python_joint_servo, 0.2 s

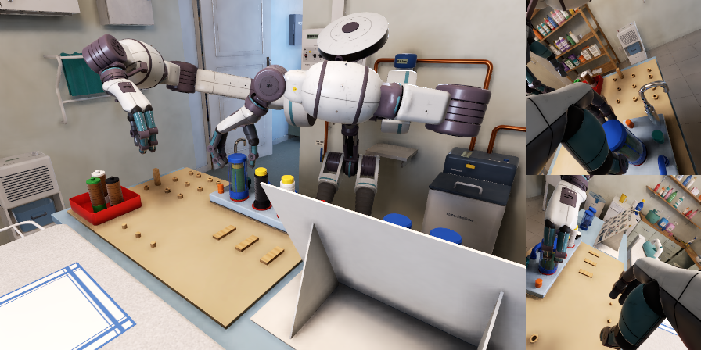R joints -28 117 78 77 126 -77 -48, 791 -435 231, 0 0 -100, 47 88 0, 55, tips 21 21 153, 30 96 155, 6 95 155. L joints 134 17 -83 97 101 -61 -4, 659 -222 159, 0 1 -100, -11 99 1, 64, tips 22 -16 153, 30 -100 155, 6 -100 154. Torso joints 282. Base. Camera 1444 192 479, -85 -36 -38, -38 92 -2
right.servo_j([-0.497, 2.051, 1.356, 1.345, 2.205, -1.345, -0.830])
right.gripper.move(0.055)
right.move_thumb(0.021, 0.021, 0.153)
right.move_index(0.030, 0.096, 0.155)
right.move_middle(0.006, 0.095, 0.155)
left.servo_j([2.336, 0.299, -1.455, 1.687, 1.759, -1.073, -0.064])
left.gripper.move(0.064)
left.move_thumb(0.022, -0.016, 0.153)
left.move_index(0.030, -0.100, 0.155)
left.move_middle(0.006, -0.100, 0.154)
torso.move(0.282)
base.move(0.000, 0.000, 0.000)

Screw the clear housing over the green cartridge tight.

right.servo_j([-0.500, 2.052, 1.355, 1.343, 2.205, -1.344, -0.832])
right.move_thumb(0.021, 0.020, 0.153)
left.servo_j([2.414, 0.318, -1.538, 1.783, 1.562, -1.019, 0.385])
